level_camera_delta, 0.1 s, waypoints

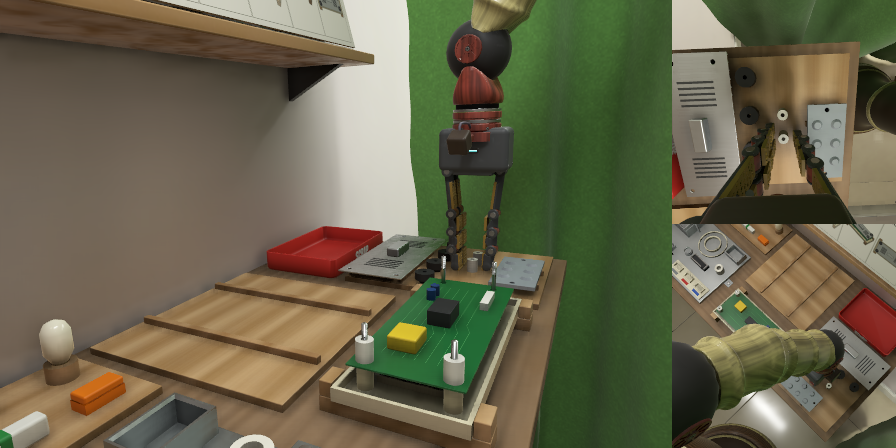R 191 202 662, 1 100 0, 88 -1 -47, 27. Camera 1056, -1 22 97, 100 3 0

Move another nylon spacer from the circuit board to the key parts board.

R500494500501499500500
